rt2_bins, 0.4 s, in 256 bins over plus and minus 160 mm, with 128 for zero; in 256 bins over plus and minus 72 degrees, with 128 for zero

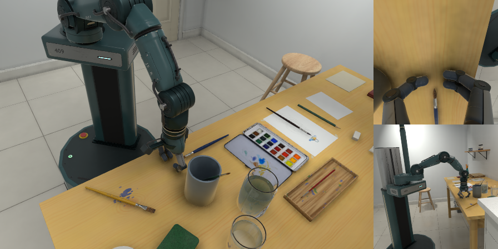R 414 392 1, 0 0 -100, -70 -71 0, 23, tips 0 -19 108, 10 18 109, -10 18 109. Camera 879 453 582, -74 -5 -67, -15 99 9

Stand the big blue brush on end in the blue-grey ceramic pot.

0 112 144 147 128 128 128 201 128 128 128 128 128 128 128 128 128
